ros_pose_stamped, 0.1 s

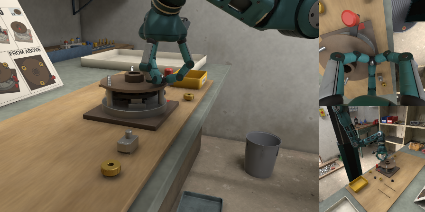R 366 231 89, 0 0 -100, -90 44 0, 16, tips 0 -16 135, 14 8 136, -14 8 135. Base. Camera 21 681 237, 58 -74 -34, -78 -62 2
pose: {position: {x: 0.3655, y: 0.2312, z: 0.0892}, orientation: {x: 0.531, y: -0.848, z: -0.001, w: 0.001}}
gripper: {position: 0.0158}
thumb: {thumb_x: 0.0000, thumb_y: -0.0160, thumb_z: 0.1352}
index: {index_x: 0.0142, index_y: 0.0082, index_z: 0.1356}
middle: {middle_x: -0.0141, middle_y: 0.0081, middle_z: 0.1355}
base: {forward: 0.0000, left: 0.0000, turn_left: 0.000}

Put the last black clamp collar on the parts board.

pose: {position: {x: 0.3655, y: 0.2313, z: 0.0971}, orientation: {x: 0.530, y: -0.848, z: -0.001, w: 0.001}}
gripper: {position: 0.0009}
thumb: {thumb_x: 0.0000, thumb_y: -0.0122, thumb_z: 0.1329}
index: {index_x: 0.0070, index_y: 0.0037, index_z: 0.1313}
middle: {middle_x: -0.0067, middle_y: 0.0045, middle_z: 0.1311}
